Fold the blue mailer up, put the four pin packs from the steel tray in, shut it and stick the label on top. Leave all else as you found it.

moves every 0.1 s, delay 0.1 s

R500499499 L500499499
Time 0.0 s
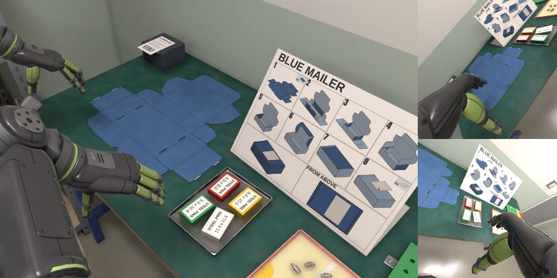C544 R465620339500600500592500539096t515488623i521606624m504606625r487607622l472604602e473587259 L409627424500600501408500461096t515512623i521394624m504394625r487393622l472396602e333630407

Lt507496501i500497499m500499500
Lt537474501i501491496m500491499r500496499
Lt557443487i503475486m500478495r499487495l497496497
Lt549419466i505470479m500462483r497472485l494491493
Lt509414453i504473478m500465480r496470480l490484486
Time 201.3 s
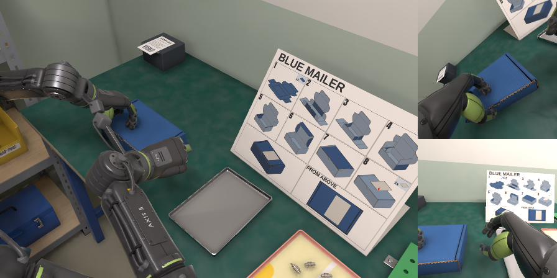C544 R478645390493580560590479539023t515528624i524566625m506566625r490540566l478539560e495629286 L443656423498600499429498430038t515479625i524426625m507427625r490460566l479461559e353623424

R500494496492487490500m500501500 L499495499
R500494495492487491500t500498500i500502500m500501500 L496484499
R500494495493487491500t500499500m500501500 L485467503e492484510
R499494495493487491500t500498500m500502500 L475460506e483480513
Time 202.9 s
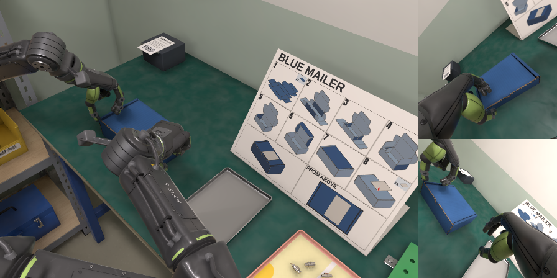C544 R479639383509597524532474591033t514523624i524571625m506571625r490540566l478539560e506608283 L436643425494600495429492430038t515479625i524427625m507427625r490460566l479461559e351616428

hold
Le505515492
Le510530482
L500499499e513536477
Le516534475
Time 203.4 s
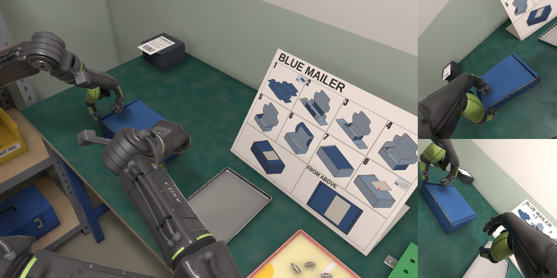C544 R479639383509597524533474591033t514523624i524571625m506571625r490540566l478539560e506608283 L436642425494600495429492430038t515479625i524427625m507427625r490460566l479461559e353622425

L499500500e517533473
Le519530470
Le520526469
Le522523467
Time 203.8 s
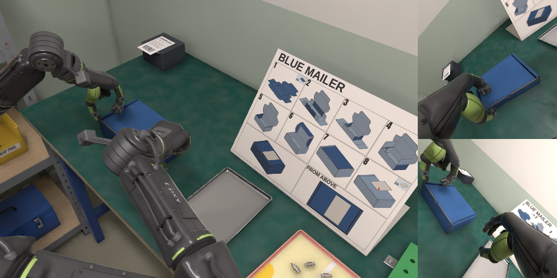C544 R479639383508597524533474591033t514523624i524571625m506571625r490540566l478539560e506608283 L436642425494600495429492430038t515479625i524427625m507427625r490460566l479461559e360636413

Le524520466
Le524517466
Le518510475
hold
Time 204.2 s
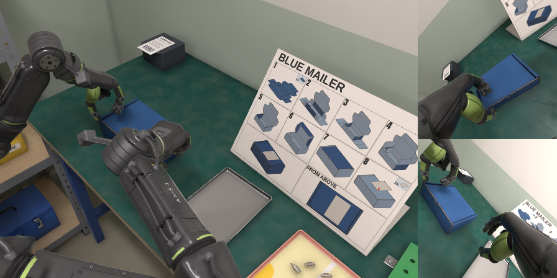C544 R479639383508597524533474591033t514523624i524571625m506571625r490540566l478539560e506608283 L436643425494600494429492430038t515479625i524427625m507427625r490460566l479461559e370645399

hold
L498499500
hold
B500501499
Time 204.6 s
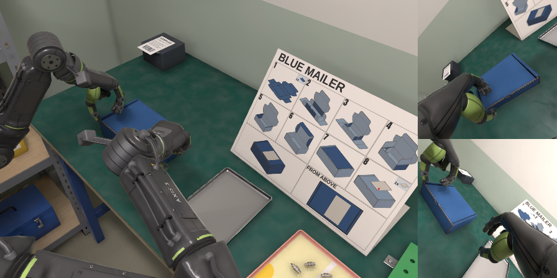C544 R479639383508597524533474591033t514523624i524571625m506571625r490540566l478539560e506608283 L436643425494600495429492430038t515479625i524427625m507427625r490460566l479461559e371646396

B501509492
B503524480
B505539469
B506546464
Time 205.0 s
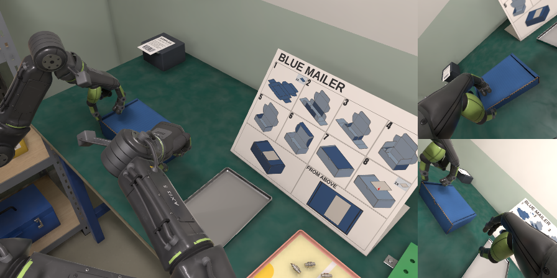C544 R479639382509597524535474590033t514523624i524571625m506571625r490540566l478539560e502608283 L437642425493600496427492432038t515479625i524427625m507427625r490460566l479461559e370646399

B506544465
B504534472
B502518485
hold
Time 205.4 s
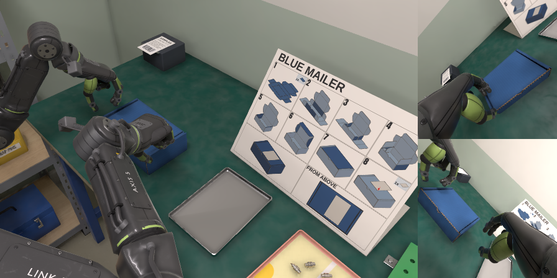C544 R470639388512597522544475586033t514523624i524571625m506571625r490540566l478539560e486608284 L433643435494600495421492439038t515479625i524427625m507427625r490460566l479461559e366646413

hold
hold
R497498502500500500500
hold
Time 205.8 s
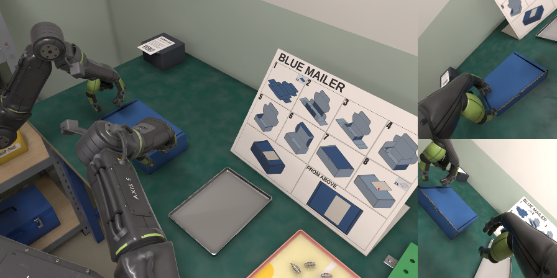C544 R472639386511597523545474586033t514523624i524571625m506571625r490540566l478539560e485608284 L435642433493600496421492440038t515479625i524427625m507427625r490460566l479461559e366646414

R497499502
hold
hold
hold
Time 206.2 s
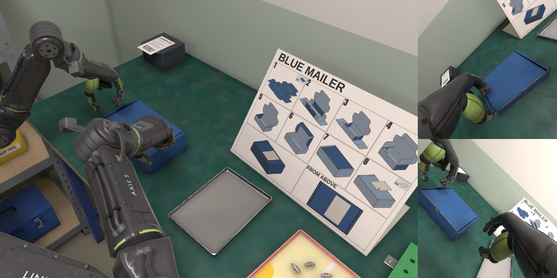C544 R471639387511597523544474586033t514523624i524571625m506571625r490540566l478539560e485608284 L434643434493600496421492440038t515479625i524427625m507427625r490460566l479461559e366646414

R501499503499496500500 L499499511503500497500i500501500e490499509
R503499507498491500500 L498499524506499493500t500498500e478498519
R506499511497487499500 L497500536509498489500t500499500m500501500e466498526
R507499513496484499500 L497502543511498486500t500499500i500501500m499500500e462501521
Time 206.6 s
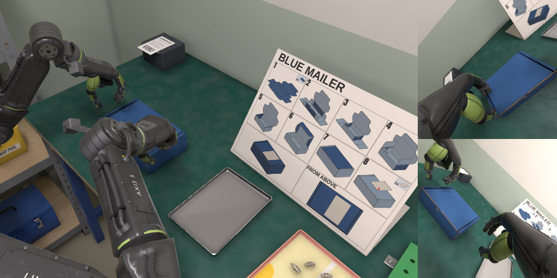C544 R472639388510597522539476589033t514523624i524571625m506571625r490540566l478539560e485607284 L434642439498600500421498439037t515479625i524428625m507427625r490460566l479461559e362646418

R508499514496482500500 L497502547512498485500m500501500e465504510
R508499514496482500500 L498503548512498485500t500499500
R508499513496482500500 L498504547513498485500m500501500
R509500513496482500500 L497506547513498485500i500501500
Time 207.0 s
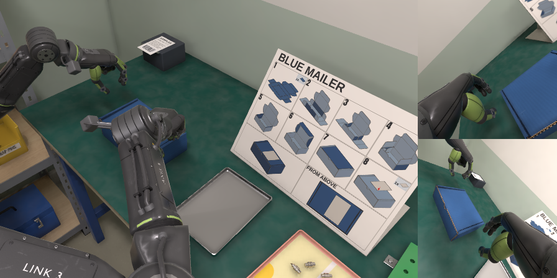C544 R476640395505598517512482598033t514523624i524571625m506571625r490540566l478539560e487602289 L435644462520596519426528439035t515478625i524428625m506428625r490460566l479461559e344647424

R509500513496482500500 L497507547513498485500m500501500
R508500514496482499500 L498509547513498485500t500499500m501500500
R508500514496482499500 L498509547513498485500m500501500
R508501513496482500500 L498509548513498485500i500501500m499500500
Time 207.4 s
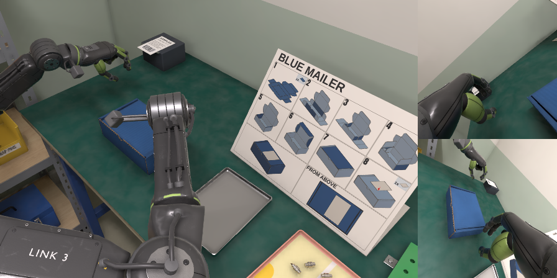C544 R480640400501599512489488599033t514523624i524571625m506571625r490540566l478539560e488601295 L435646480537586535434551444033t516477625i524429625m506429625r490460566l479461559e338648423

R508502513496482500500 L498510548513498485500t499499500m500501500
R508503513496482499500 L499512547513498485500t499499500m500500501
R508502513496482499500 L499512547513497485500m500501500
R508501512496483499500 L498512545512498486500m500501500
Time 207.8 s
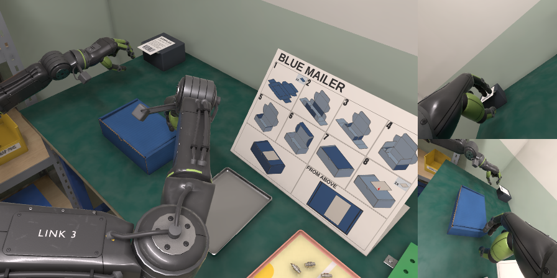C544 R484642406499600505460495591033t514523624i524571625m506571625r490540566l478539560e488601310 L435651504554566552451575456031t515476625i524430625m506429626r490460566l479461559e339648423

R506502509497486500500 L498510535510498489500
R503501506498490500500 L498507524507498492500
R501499502 L499503510504499496500
R500498500 L499499502
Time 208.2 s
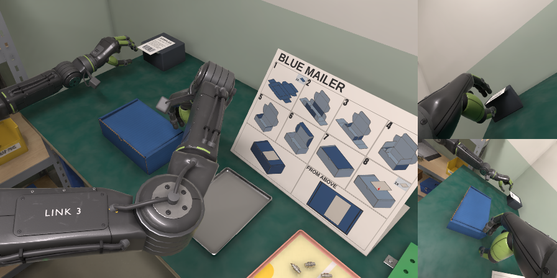C544 R486643410498600501444498583033t514523624i524571625m506571625r490540566l478539560e486601318 L435654518561551561463586464031t515476625i524430625m506430625r490460566l479461559e344645426

hold
hold
L512502511
L524506523
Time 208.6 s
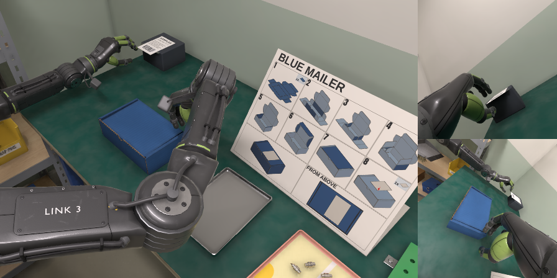C544 R486643410499600501444498583033t514523624i524571625m506571625r490540566l478539560e486601318 L435654519561550562464587465031t515476625i524430625m506430625r490460566l479461559e348643428

L522504520
R500500499 L512501511
L506499506
L505497505
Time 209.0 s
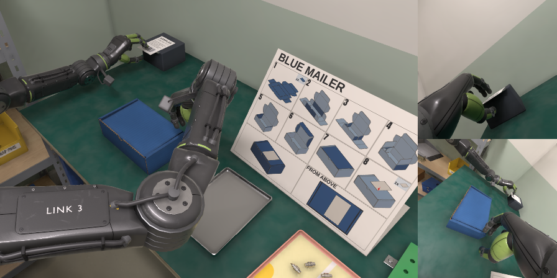C544 R487643410498600501444499583033t514523624i524571625m506571625r490540566l478539560e486601318 L444657527561550562464587466031t515476625i524430625m506430625r490460566l479461559e358635433

hold
L501498500
hold
Lt500494500i500505500m500505500
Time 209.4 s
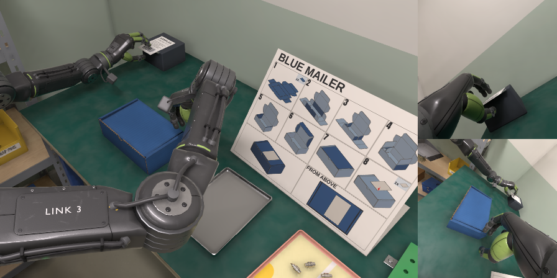C544 R486643410499600501444499583033t514523624i524571625m506571625r490540566l478539560e486601318 L445656528561550562464587465031t515476625i524430625m506430625r490460566l479461559e362631435

hold
L499498499t500494500i500505500m500505500
Lt500495500i500505500m500505500
Lt500495500i500505500m500505500
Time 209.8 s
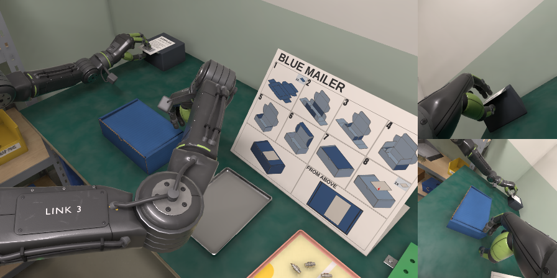C544 R486643410499600501444499583033t514523624i524571625m506571625r490540566l478539560e486601318 L445656529561550562464587465020t515470625i524435625m506435625r490460566l479461559e362631435

Lt500495500i500506500m500505500
Lt500495500i500506500m500505500
Lt500495500i500506500m500505500
Lt500495500i500506500m500505500
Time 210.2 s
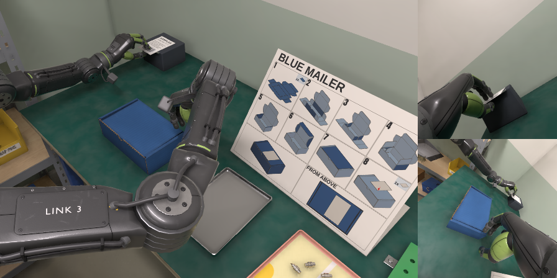C544 R486643410499600501444499583033t514523624i524571625m506571625r490540566l478539560e486601318 L445656529561550562464587465008t515464625i524442626m506441625r490460566l479461559e362631435

Lt500494500m500505500
Lt500497499m500502499
Lt501491497i499505498m500504498r500499499l500500499
Lt501486494i498508496m499506496r500500497l500500497
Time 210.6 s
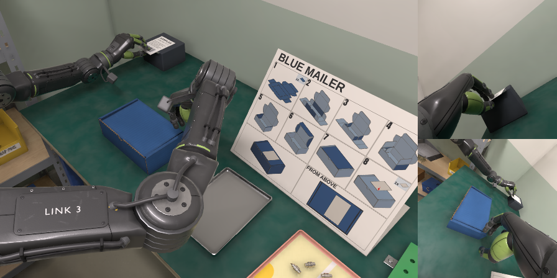C544 R486643410499600501444499583033t514523624i524571625m506571625r490540566l478539560e486601318 L445656528561550562464587465002t515462626i524445627m506445626r490460566l479461559e362631435

Lt501484494i498509496m499507496
Lt501486495r500500497l501500497
Lt502488496r500500497
Lm500508497r500500497l500500498
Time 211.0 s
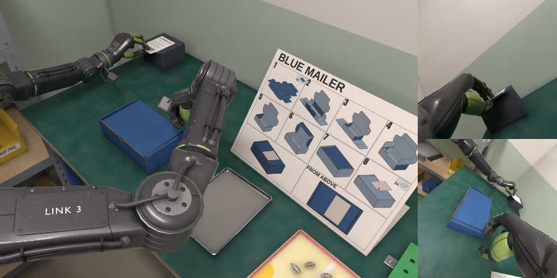C544 R486643410499600501444498583033t514523624i524571625m506571625r490540566l478539560e486601318 L445655529561549562465587466000t515458624i524446626m506445625r490460563l479461556e362631435

L499500498r500500497l500500498
L499496498m499508496r500500497l500500498
L499490497
L498481497m499507496r499499498l500499498
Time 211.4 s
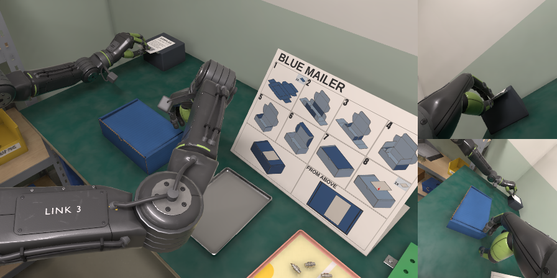C544 R486643410499600501444499583033t514523624i524571625m506571625r490540566l478539560e486601318 L445654529561550562464587465000t515458624i524446626m506446625r491460559l479461553e361632435

L496472495
L492464492500500499500
L489461489r500498499l500499499
L485460486
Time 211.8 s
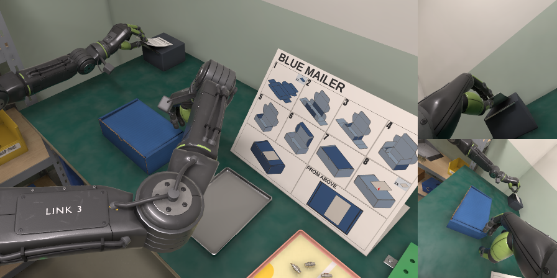C544 R486643410499600501444499583033t514523624i524571625m506571625r490540566l478539560e486601318 L444645527561550562464587465000t515458624i524447625m506447624r490460557l479460552e355635434

L485468486
L491483491
hold
hold
